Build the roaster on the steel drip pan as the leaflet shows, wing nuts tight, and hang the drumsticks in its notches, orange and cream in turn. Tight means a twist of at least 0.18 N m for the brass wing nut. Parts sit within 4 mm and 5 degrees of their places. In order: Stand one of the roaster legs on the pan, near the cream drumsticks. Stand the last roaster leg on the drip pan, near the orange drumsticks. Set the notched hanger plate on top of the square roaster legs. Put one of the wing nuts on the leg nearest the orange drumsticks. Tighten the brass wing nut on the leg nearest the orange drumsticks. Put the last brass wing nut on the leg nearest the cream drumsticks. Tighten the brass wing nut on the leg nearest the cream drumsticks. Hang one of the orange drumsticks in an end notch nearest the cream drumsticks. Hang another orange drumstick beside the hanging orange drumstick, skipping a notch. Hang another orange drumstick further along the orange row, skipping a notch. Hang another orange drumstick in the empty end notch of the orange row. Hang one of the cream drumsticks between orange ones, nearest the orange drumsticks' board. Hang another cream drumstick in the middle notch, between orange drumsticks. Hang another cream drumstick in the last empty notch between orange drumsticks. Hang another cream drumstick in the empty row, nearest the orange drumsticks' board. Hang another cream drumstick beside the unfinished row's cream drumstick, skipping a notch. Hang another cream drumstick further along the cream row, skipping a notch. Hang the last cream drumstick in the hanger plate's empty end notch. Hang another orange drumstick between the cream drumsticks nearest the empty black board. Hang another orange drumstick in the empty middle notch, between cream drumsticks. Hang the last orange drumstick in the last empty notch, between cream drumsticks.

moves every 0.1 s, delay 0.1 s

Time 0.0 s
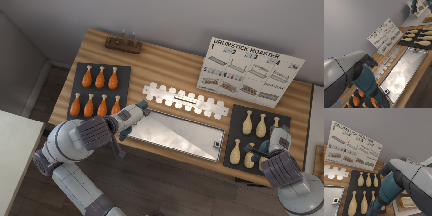C574 R600731282500600500564500577119t521487652i530630654m506630655e652734192 L474728301500600500436500424119t521514652i530370654m506370654e384760271

hold
Li499500500m500502500
Li497500500m500524498
Li494500500m500554482
Li493500499m502566454
Lm503547449
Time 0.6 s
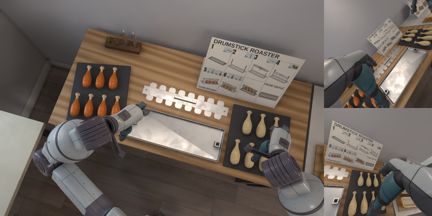C574 R600731282500600500564500577119t521487652i530630654m506630655e652734192 L474728301500600500436500424101t521514652i525371653m505413644e384760271

Lm502520464
hold
Lm500502492
Lm500500494
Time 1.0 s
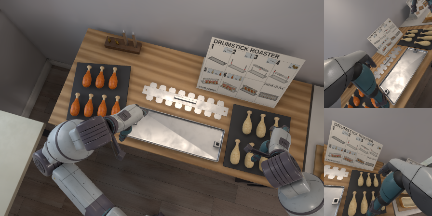C574 R600731282500600500564500577119t521487652i530630654m506630655e652734192 L474728301500600500436500424083t521514652i522374654m508446598e384760271

L500500502
L502499508499499499500
L504498519498498498500
L506497532498497498500
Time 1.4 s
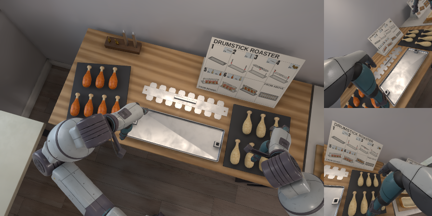C574 R600730282500600500564500577119t521487652i530630654m506630655e652734192 L474728304501600499436500423083t521514652i522375654m508445593e384759271

L507498545498495497500
L505501557497493496500e505487506
L502505567498492497500e506486507
L496509575499490498500
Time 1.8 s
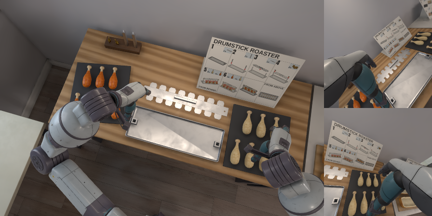C574 R600730282500600500564500577119t521487652i530630654m506630655e652734192 L477727325505600494443498418083t521514652i522375654m508445593e385753273

L489515579500488499500
L481519579502486500500
L472521576503486502500
L466522569504486503500
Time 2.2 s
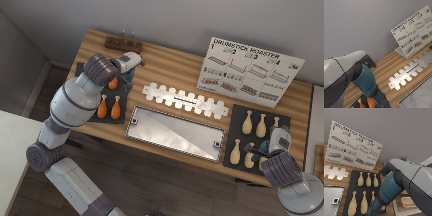C574 R600731282500600500564500577119t521487652i530630654m506630655e652734191 L471734358507600493458496409083t521514652i522375654m508445593e386743275

L463521560505487504500
Re500500501 L463517548505490504500e500492499
L468513536504492504500
L473508527504493504500
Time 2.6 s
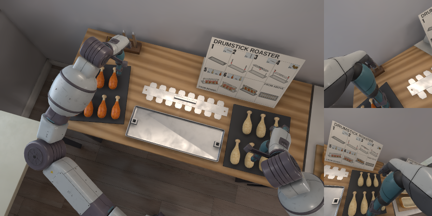C574 R600731282500600500564500577119t521487652i530630654m506630655e652734192 L457742381503600497473498404083t521514652i522375654m508445593e387738275

L485503514
hold
hold
hold
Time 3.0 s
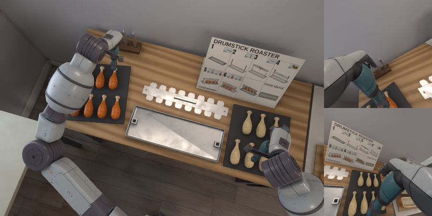C574 R600731282500600500564500577119t521487652i530630654m506630655e652734192 L451744387500600499478499403083t521514652i522375654m508445593e387735275

hold
L502501506t500497501i500504501
L504502514t500494501i500507500
L506502526t500491501i500509500
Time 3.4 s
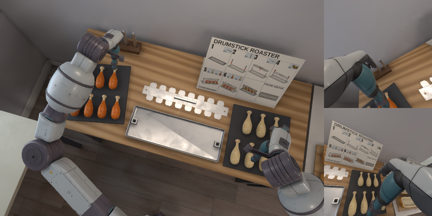C574 R600730282500600500564500577119t521487652i530630654m506630655e652734192 L452744389500600500478500403080t522512652i522379655m508445593e387734275

L508502536t500490501i500508499e521448506
L511502543t500490500i500508499e534441512
L512503546t500489500i500509500e544444515
L512503547t500489500i500510500e551455519
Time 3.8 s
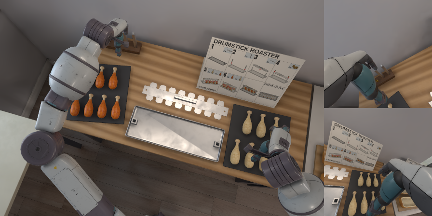C574 R600730282500600500564500577119t521487652i530630654m506630655e652734191 L456745404499600498477498403061t522499653i522390654m508445593e397712278

L512504546t499489500i499511500e555469523
L510509542t500489500i500511500e549488524
L508515537t500490500i500511500
L505518524t500490500i501511500
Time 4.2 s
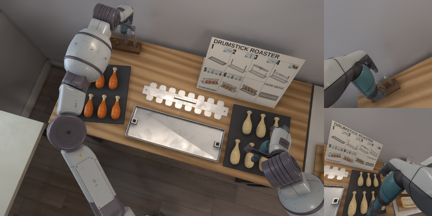C574 R600731282500600500564500577119t521487652i530630654m506630655e652734191 L461748423499600498477498403041t521486653i522403655m508445593e421698288

L501518510t500491500i500505500e502512506
L499510501t500490500i500505500
Lt500501500i500502500
Lt500494498i501511498m500500498
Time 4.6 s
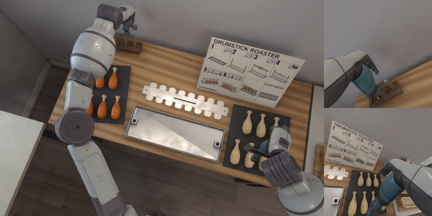C574 R600731282500600500564500577119t521487652i530630654m506630655e652734191 L461754427500600499478499403025t521474654i522411655m508445593e426703293

Lt500499500i500502500m501500500
L500501501t500496500m500500501
Lt500501501i500497501
L501502500t501491499i501509499m500500498
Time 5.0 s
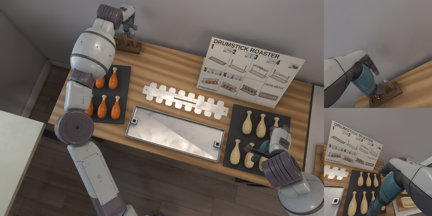C574 R600731282500600500564500577119t521487652i530630654m506630655e653734191 L461754427500600500478500403022t521472653i522415655m509446593e425703292

L505506498t500498500i500499500m500500501
L507514498500499500500t500496500i500502500m500501500
L506522498t499501500i499498500m500500501
L504526498t500497500i500503500
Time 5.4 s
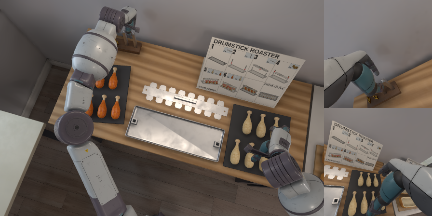C574 R600730282500600500564500577119t521487652i530630654m506630655e652734191 L463758427500600500479500402016t522468653i523417655m509446593e425703292

L501523500t500498500i500501500
L500515500t500494499i500505499m500500498
L501507500t500499500i500501500m500500501
L501502500t499497500i500503500m500500501
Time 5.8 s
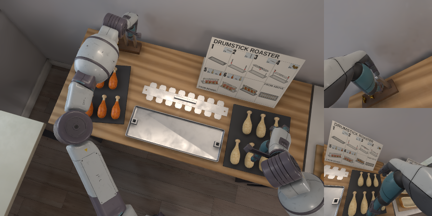C574 R600731282500600500564500577119t521487652i530630654m506630655e652734191 L464766426500600500479500402011t522464653i523420654m509446592e423706293

Lt500498501i500502501
Lt500497500i500503500
Lt500496500i500504500
Lt500495500i501505500
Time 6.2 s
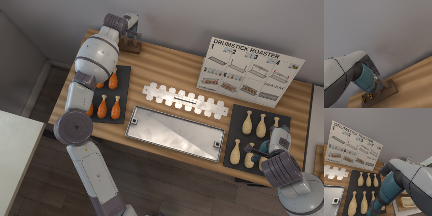C574 R600731282500600500564500577119t521487652i530630654m506630655e652734191 L464767426500600500479500402007t521462653i523423655m509446593e423706293

hold
Lt500496500i501505500
Lt500499500i500501500
L500497500t500494498i500506498m500500498
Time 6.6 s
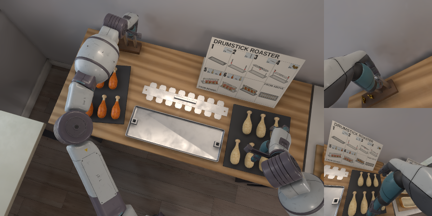C574 R600731282500600500564500577119t521487652i530630654m506630655e652734191 L464767426500600500479500402002t521458654i524427655m509446593e423706293

L500489500t501490496i501510496m500501496
L501479498t501488496i502512496
L504470494501502500500m500500496
L510470485500505500500t502488497m500500496
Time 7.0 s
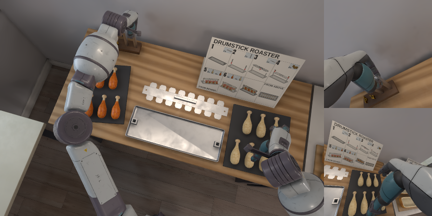C574 R600731283500600500564500577119t521487652i530630654m506630655e652734191 L464761426500600500478500402000t521457653i524428654m509447589e423704292

L522483470500510500500m500500496
L530495459500514500500m500500496e474493482
L533497457499515500500e475498483
L535495457499515500500i502512496m500500496e480501488
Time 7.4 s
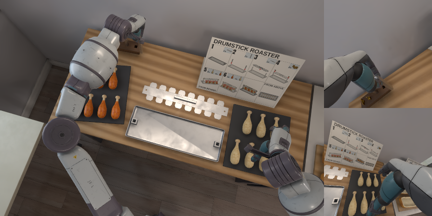C574 R600731282500600500564500577119t521487652i530630654m506630655e652734191 L474754412499600501463501407000t521457653i524428655m509446584e416701286

L536498456499516499500e482504490
L537499456499516499500m500500497
L536499456498515499500m500499498
L536497456498515500500
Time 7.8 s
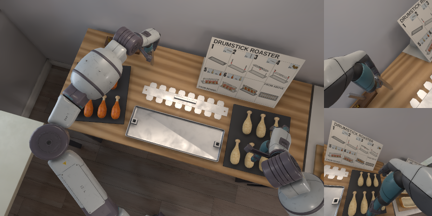C574 R600731282500600500564500577119t521487652i530630654m506630655e652734191 L490753394500600501443501418000t521457653i524428655m509446581e407702281

L536497457499516500500m500498498
L536498457499516499500
L536499455498516499500
L536499453498516499500
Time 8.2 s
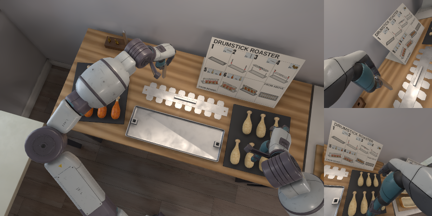C574 R600731282500600500564500577119t521487652i530630654m506630655e652734191 L506752375500600501425500433001t521457653i524428655m509444578e404703279

L536498454499516500500
L535498456499515500500e504495501
L534497457499515499500e506493501
L533498457499516499500
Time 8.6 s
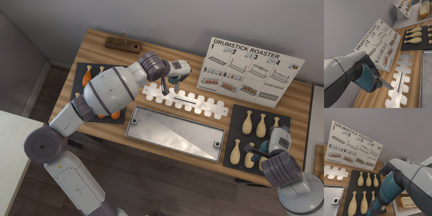C574 R600730282500600500564500577119t521487652i530630654m506630655e652734191 L521751355499600501412500452001t521457653i524428655m509444578e404703279

L533498456499516499500
L534497456498516500500
L534498455498515500500
L534498455499515499500
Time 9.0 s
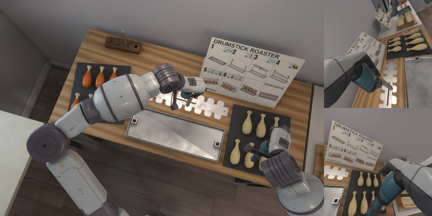C574 R600731282500600500564500577119t521487652i530630654m506630655e652734192 L535750336499600501403499474001t521457653i524428655m509444578e408699280

L534499454499516499500
L535499453499516500500
L535500454499515500500
L535501455499515499500
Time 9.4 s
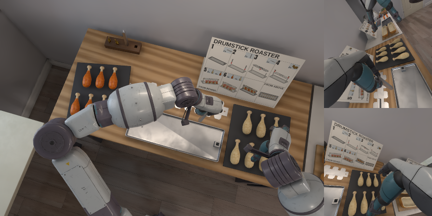C574 R600731282500600500564500577119t521487652i530630654m506630655e652734192 L550750316499600501400499497001t521457653i524428655m509444578e416694283

L535502454498516499500
L534503455498515499500e530487508
L534506459499514499500
L529509469499512499500
